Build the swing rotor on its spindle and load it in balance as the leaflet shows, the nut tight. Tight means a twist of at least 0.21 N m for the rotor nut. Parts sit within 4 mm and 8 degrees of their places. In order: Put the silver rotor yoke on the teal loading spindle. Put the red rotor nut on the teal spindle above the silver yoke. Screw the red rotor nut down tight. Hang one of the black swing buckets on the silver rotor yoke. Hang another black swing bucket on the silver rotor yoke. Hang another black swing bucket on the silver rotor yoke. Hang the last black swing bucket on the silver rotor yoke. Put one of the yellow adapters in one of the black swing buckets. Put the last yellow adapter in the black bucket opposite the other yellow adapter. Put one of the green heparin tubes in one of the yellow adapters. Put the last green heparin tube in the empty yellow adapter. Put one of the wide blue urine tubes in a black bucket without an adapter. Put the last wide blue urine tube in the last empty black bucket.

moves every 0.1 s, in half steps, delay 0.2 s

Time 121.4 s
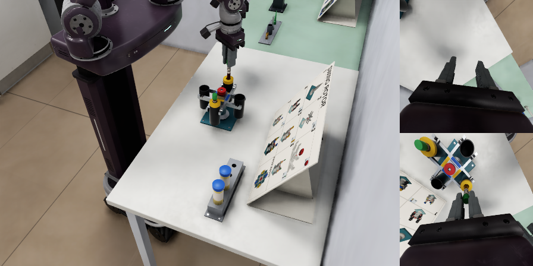C547 R519683503500600500445501583015e471577494 L528687561500600500477500597047e506563561

R497530500
R497528497
R497520497
R497514500
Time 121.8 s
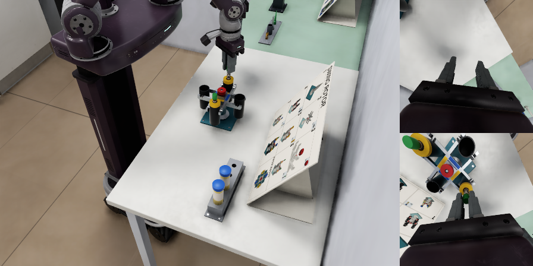C547 R519690503500600500445501583015e474581494 L528687561500600500477500597047e506563561

R497508500
R497506500
hold
hold
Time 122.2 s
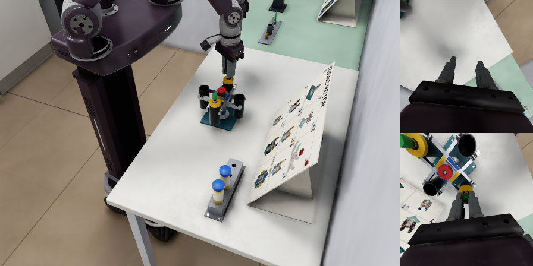C547 R519694503500600500445501583015e475583495 L528687561500600500477500597047e506563561

R497498500500500500514
R497498500500500500512
hold
hold
